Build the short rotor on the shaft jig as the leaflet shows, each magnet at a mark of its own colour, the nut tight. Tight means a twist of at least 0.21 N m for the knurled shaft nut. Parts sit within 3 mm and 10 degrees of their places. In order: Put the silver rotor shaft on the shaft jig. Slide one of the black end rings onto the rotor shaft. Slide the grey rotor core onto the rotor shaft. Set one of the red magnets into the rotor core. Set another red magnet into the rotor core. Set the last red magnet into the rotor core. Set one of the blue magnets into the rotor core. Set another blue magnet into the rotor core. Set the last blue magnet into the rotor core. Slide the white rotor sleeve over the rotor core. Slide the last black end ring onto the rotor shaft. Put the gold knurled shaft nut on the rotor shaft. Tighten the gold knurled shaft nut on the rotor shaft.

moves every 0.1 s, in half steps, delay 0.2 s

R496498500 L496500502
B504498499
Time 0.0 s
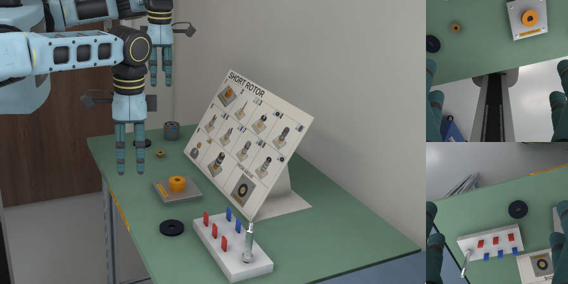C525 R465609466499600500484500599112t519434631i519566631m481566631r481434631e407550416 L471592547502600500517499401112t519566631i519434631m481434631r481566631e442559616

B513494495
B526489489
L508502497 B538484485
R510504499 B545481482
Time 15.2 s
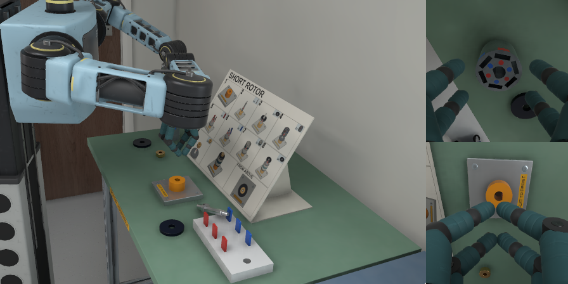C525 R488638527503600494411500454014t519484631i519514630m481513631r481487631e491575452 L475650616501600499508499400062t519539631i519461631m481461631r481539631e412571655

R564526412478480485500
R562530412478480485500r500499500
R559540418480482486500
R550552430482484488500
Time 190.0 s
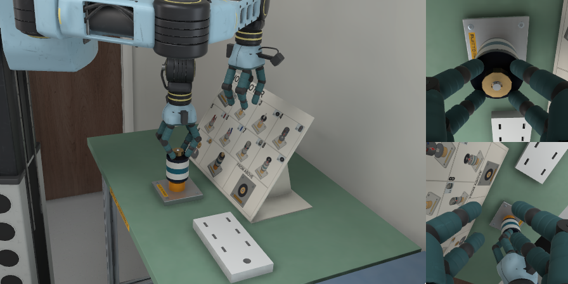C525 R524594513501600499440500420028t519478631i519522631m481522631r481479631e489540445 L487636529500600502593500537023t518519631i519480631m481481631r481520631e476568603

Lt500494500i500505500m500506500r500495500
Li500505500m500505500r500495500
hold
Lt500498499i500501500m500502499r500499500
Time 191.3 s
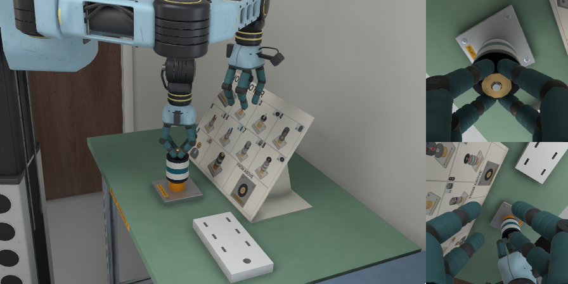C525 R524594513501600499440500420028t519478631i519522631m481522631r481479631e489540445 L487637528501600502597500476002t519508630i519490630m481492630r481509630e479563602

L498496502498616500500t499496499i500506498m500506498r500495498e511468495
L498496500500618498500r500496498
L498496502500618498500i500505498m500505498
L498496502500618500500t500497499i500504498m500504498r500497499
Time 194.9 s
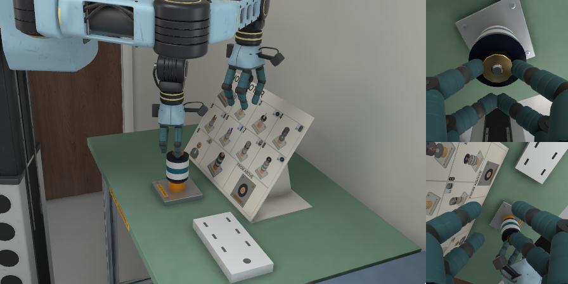C525 R524594513501600499440500420028t519478631i519522631m481522631r481479631e489540445 L481636527501600500495500400023t518519630i519481630m481495625r481506625e481555600

L501496508498548500500
L501498508500548500500
L501498508500548498500
L501498508500548498500t500478491i500533482m500517490r500483490
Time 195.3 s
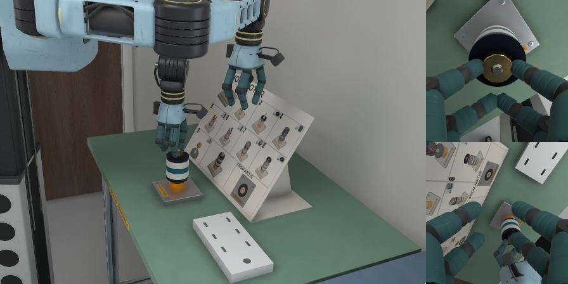C525 R524594513501600499440500420028t519478631i519522631m481522631r481479631e489540445 L481636528501600499467499406021t518519630i519482630m481495625r481505625e482554601

L501498508500548500500
L503498508500548500500
L503498508500548500500
L503500508500548500500
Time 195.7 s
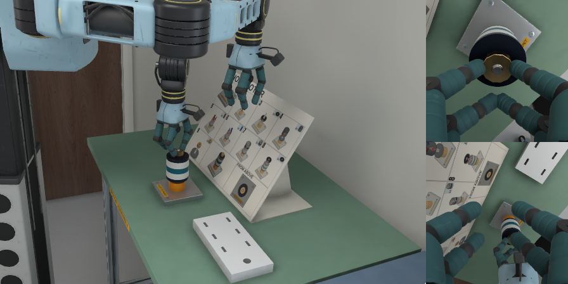C525 R524594513501600499440500420028t519478631i519522631m481522631r481479631e489540445 L481636529501600499441499419021t518519630i519482630m481495625r481505625e482552601

L503500508500546500500
L505500505500546500500
L505500505500548500500
L505500505500548500500
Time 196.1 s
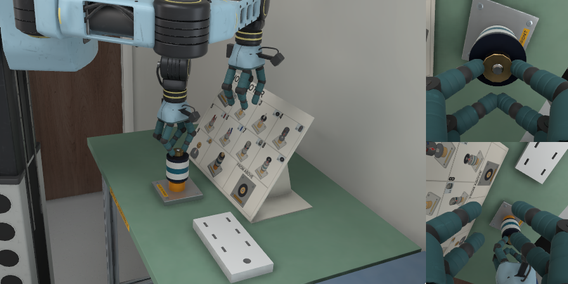C525 R524594513501600499440500420028t519478631i519522631m481522631r481479631e489540445 L481636531500600499421499439022t518519630i519481631m481495625r481506625e482550602

L505498505500548500500
L504498503500548500500
L504498503500548500500
L504500503500548500500
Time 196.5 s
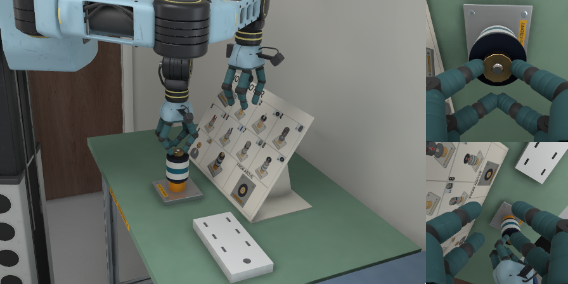C525 R524594513501600499440500420028t519478631i519522631m481522631r481479631e489540445 L482636532500600499407499464022t519519630i519481631m481495625r481506625e482549602

L504500502500548500500
L504500502500546500500
L502498502500532500500t500477491i500534481m500517490r500483490
hold
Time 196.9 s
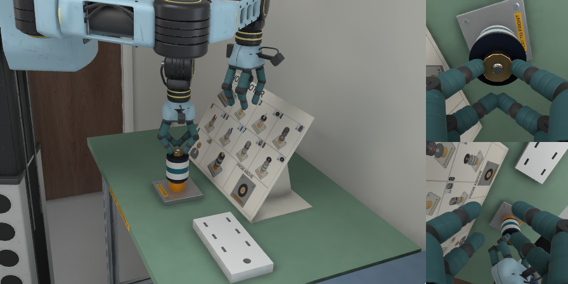C525 R524594513501600499440500420028t519478631i519522631m481522631r481479631e489540445 L483636532499600499400499492022t519519630i519481631m481495625r481506625e483547601

hold
L498500500
Lt499478491i500533482m500516491r500484491
hold
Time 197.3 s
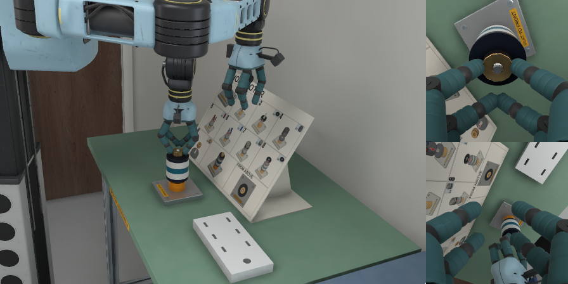C525 R524594513501600499440500420028t519478631i519522631m481522631r481479631e489540445 L484636533499600499400499502022t520519630i519481631m481495625r481506626e483547601

L498500502498504500500i500532483m500515492r500485492
L500498502500516500500
L502498502500530500500t499479492e502490498
L504498500500540500500i501531484m500514492
L504498500500542500500i501531484r500486492
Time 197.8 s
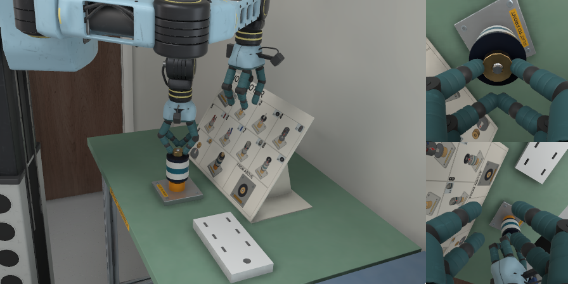C525 R524594513501600499440500420028t519478631i519522631m481522631r481479631e489540445 L484636533499600499400499507022t519519630i519481631m481495626r481506626e483547601

L504498500500544500500t499479492i501530484
L504498500500542500500
L504498500500530498500
hold
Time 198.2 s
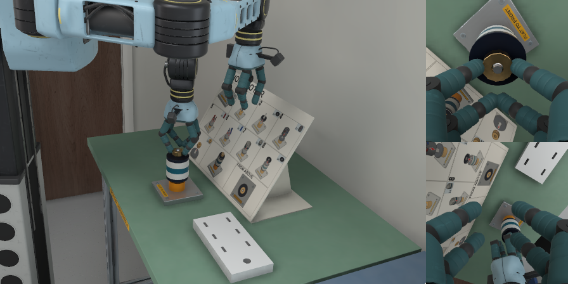C525 R524594513501600499440500420028t519478631i519522631m481522631r481479631e489540445 L485636533498600499405499531023t519520631i519481631m481495626r481506626e483545600

hold
L498498500t499480493i501530485m500513493r500487493
hold
Lt499480492i501530485
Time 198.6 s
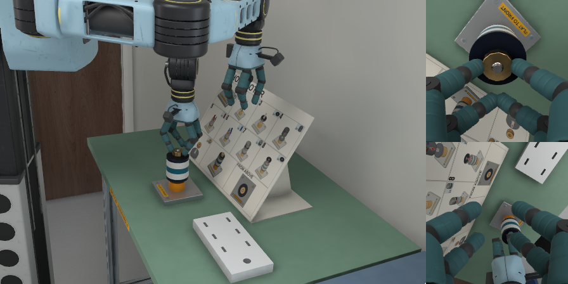C525 R524594513501600499440500420028t519478631i519522631m481522631r481479631e489540445 L486636533499600499408499540023t520520631i519481631m481495626r481506626e483545600

Li501529485
Li502529485m500512493r500488493
Lt499481493i502529486
Li502529486r500488494
Li502529486
Li502529486
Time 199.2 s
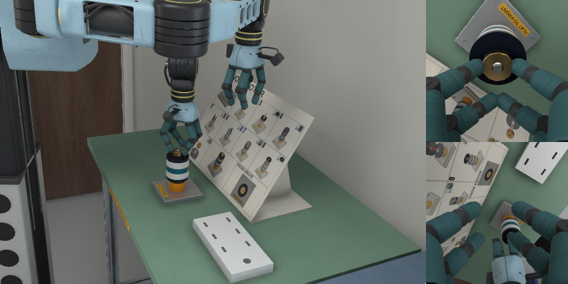C525 R524594513501600499440500420028t519478631i519522631m481522631r481479631e489540445 L486636533499600499408499540023t519520631i519481631m481495626r481506626e483545600

Li502528486m500511494
Li502528486
Li502528486
Li502528486
Li502528486
Li502528486
Li502528486
Li502528486
Li502528486
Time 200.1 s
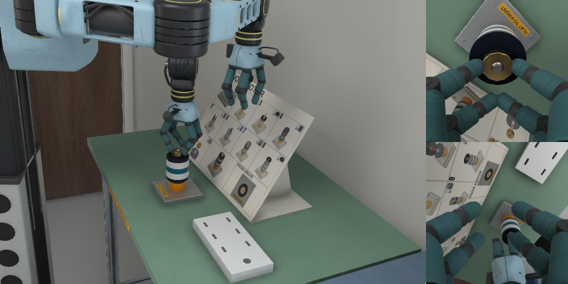C525 R524594513501600499440500420028t519478631i519522631m481522631r481479631e489540445 L486636533499600499408499540023t519520631i519481631m481495626r481506626e483545600

L498500500498502500500i502528486
L500500500498512500500i503528486
L502500498500524500500i503529486
L504500498500532500500i503529486
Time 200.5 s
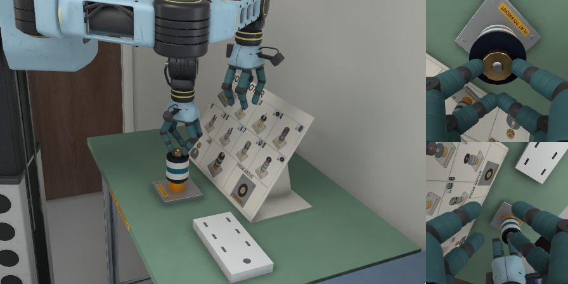C525 R524594513501600499440500420028t519478631i519522631m481522631r481479631e489540445 L486636533499600499409499541023t519520631i519481631m481495626r481506626e483545600

L502500496500534500500i503529486
L500500496500526500500i503528486
Li503528486
Li503528486
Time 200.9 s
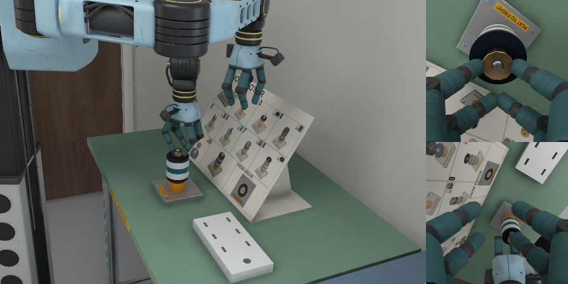C525 R524594513501600499440500420028t519478631i519522631m481522631r481479631e489540445 L487636533498600499418499557023t519520631i519481631m481495626r481506626e483545599

Li503528486
Li503528486r500489494
Lt499485495i502523490m500509495r500491495
Lt500494498i501509497m500503498r500496498
Lt500501500i500499500m500499500r500501500
Lt500503500i500497500m500497500r500503500
Lt500505500i500496500m500496500r500505500
Lt500509500i500491500m500485503r500514503
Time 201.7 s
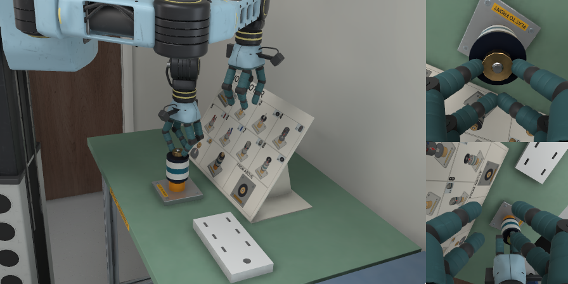C525 R524594513501600499440500420028t519478631i519522631m481522631r481479631e489540445 L487636533498600499419499559027t519522631i519479631m481493626r481508627e483545599

Lt500506500i500493500m500483504r500516504
Lt500503500i500496500m500484504r500515504
Lm500490502
Lt500499500r500506501
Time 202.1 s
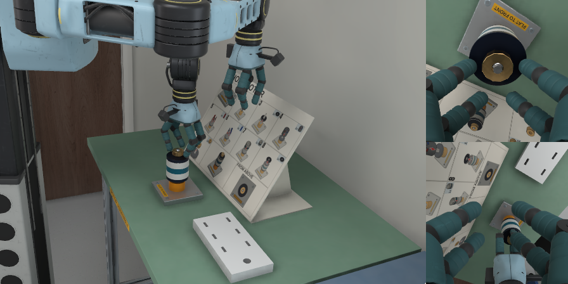C525 R524594513501600499440500420028t519478631i519522631m481522631r481479631e489540445 L487636533498600499419499559041t519529631i519472631m481478630r481522630e483545599

L498498500500498500500
L496498500500486500500m500498500
L494498501500472500500
L490500503500460500500
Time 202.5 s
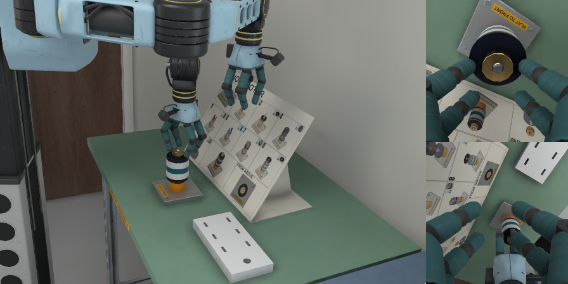C525 R524594513501600499440500420028t519478631i519522631m481522631r481479631e489540445 L487636533498600499418499557040t519528631i519472631m481473631r481527631e483545599

L490500503500454500500
L490500503500452500500
L492498501500452500500
L490500501500454500500
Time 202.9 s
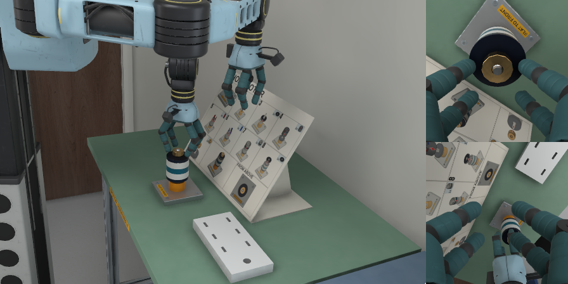C525 R524594513501600499440500420028t519478631i519522631m481522631r481479631e489540445 L485636532498600499406499534040t519528631i519472631m481472631r481528631e483546600

L490500501500454500500
L490500501500454500500
L490500501500454500500
L490500501500454500500
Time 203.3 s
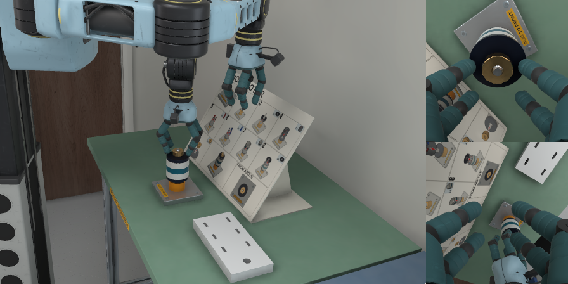C525 R524594513501600499440500420028t519478631i519522631m481522631r481479631e489540445 L484636532499600498400499507040t519528631i519472631m481472631r481528631e483547600

L490500501500454500500
L492498501500454500500
L492498501500454500500
L490498501500454500500e500500500
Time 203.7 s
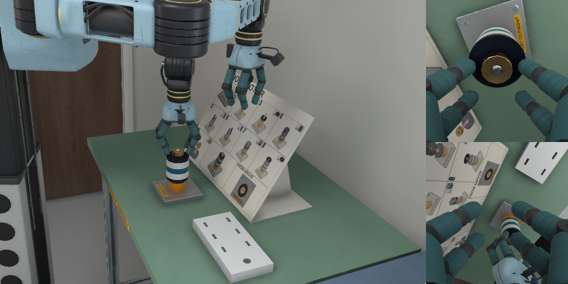C525 R524594513501600499440500420028t519478631i519522631m481522631r481479631e489540445 L483636532499600498402499479040t519528631i519472631m481472631r481528631e482548601

L490500501500456500500
L492500501500468498500
hold
hold
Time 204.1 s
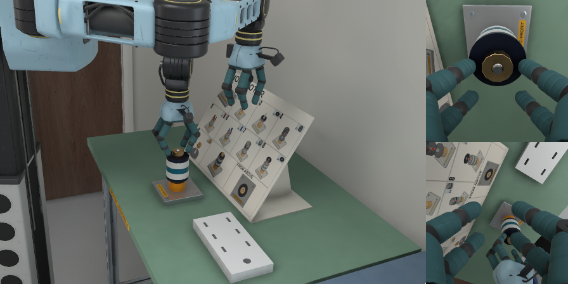C525 R524594513501600499440500420028t519478631i519522631m481522631r481479631e489540445 L482636531500600498411499454040t519528631i519472631m481472631r481528631e482548601

L498498502
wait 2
L498500500500504500500
L500500502500506500500t500495500i500504500m500504500r500496500
Lt500488500i500512500m500511500r500488500
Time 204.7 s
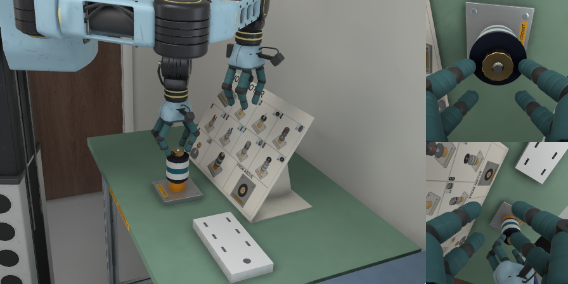C525 R524594513501600499440500420028t519478631i519522631m481522631r481479631e489540445 L482636531500600498412499452040t519528631i519472631m481472631r481528631e482548602

Lt500488500
Lt500495500r500492500
Lt500495497i500506497m500505498r500495497
Lt500486494i500520491m500517493r500483492
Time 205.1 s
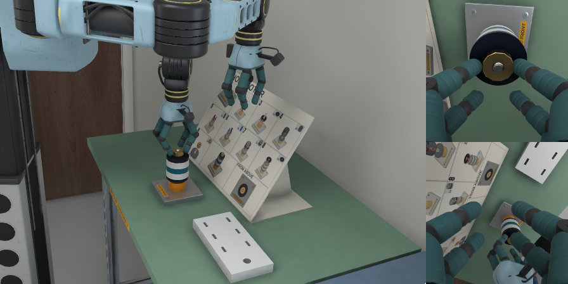C525 R524594513501600499440500420028t519478631i519522631m481522631r481479631e489540445 L482636531500600498411499455026t519521632i519479631m481481631r481518631e482548602

L498500500t500478489i500531483m500527485r500473484
Lt500477490i500531484m500525486r500476486
L498498500500502500500t500474489i500534482m500519489r500481489
L500498502500514500500r500482490
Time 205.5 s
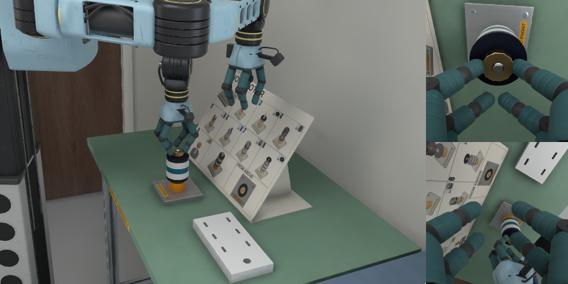C525 R524594513501600499440500420028t519478631i519522631m481522631r481479631e489540445 L482636531500600498411499455023t519520630i519481630m481494625r481505625e482548601

L502498502500528500500
L504498503500538500500
L504498503500544500500
L504498502500544500500
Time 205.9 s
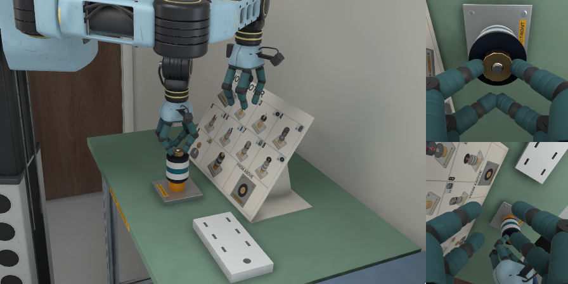C525 R524594513501600499440500420028t519478631i519522631m481522631r481479631e489540445 L482636532500600498407499464022t519519630i519481630m481494626r481505625e483548601

L506498501500544500500
L504498502500532500500
hold
hold
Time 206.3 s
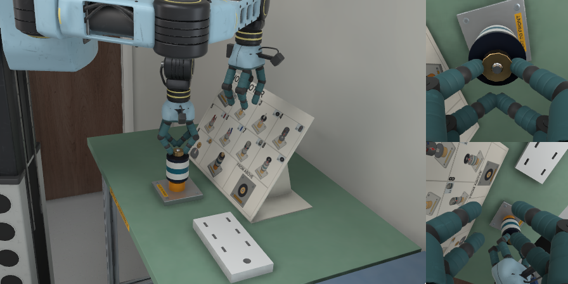C525 R524594513501600499440500420028t519478631i519522631m481522631r481479631e489540445 L483636532499600499401499488022t520519630i519481631m481494626r481504625e483547601

hold
L496498500500490500500
L494498501500478500500
L494498499500468500500t498476489i501535481
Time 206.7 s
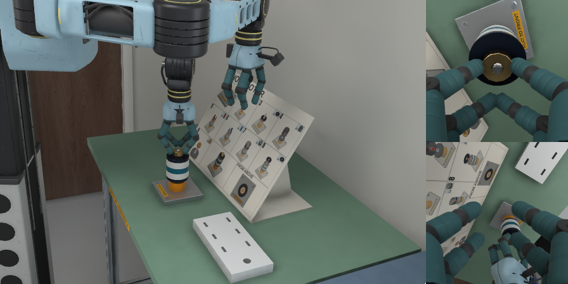C525 R524594513501600499440500420028t519478631i519522631m481522631r481479631e489540445 L483636533499600499400499492022t520519630i519481631m481494626r481504625e483547601

L492498499500466500500
L492498499500464500500
L492500501500466500500
L494500501498476500500
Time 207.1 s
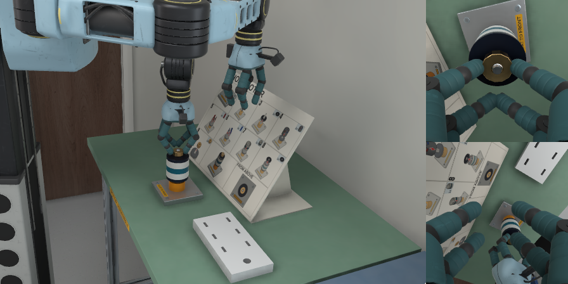C525 R524594513501600499440500420028t519478631i519522631m481522631r481479631e489540445 L483636532499600499403499474022t519519630i519481631m481494626r481504625e483548601

hold
hold
hold
L496498500500492500500
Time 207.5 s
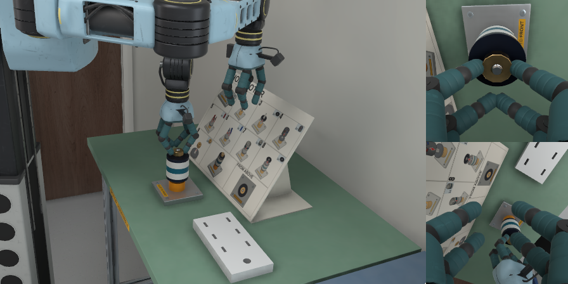C525 R524594513501600499440500420028t519478631i519522631m481522631r481479631e489540445 L482636532499600498408499462022t518519630i519481631m481494626r481504625e482548601

L496498500500484500500
L496498500500484500500
Lt500482493i501528487m500514492r500486492
L498498500t500494498i500510497m500505498r500495498
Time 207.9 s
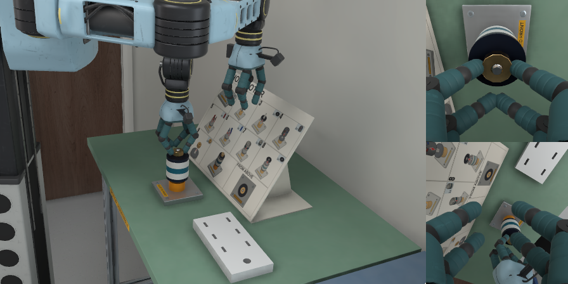C525 R524594513501600499440500420028t519478631i519522631m481522631r481479631e489540445 L482636531499600498410499457022t518519630i519481631m481494626r481504625e482549602

Lt500501500i500499500m500499500r500501500
Lt500503500i500497500m500497500r500503500
Lt500505500i500495500m500495500r500505500
Lt500509500i500491500m500486503r500515503
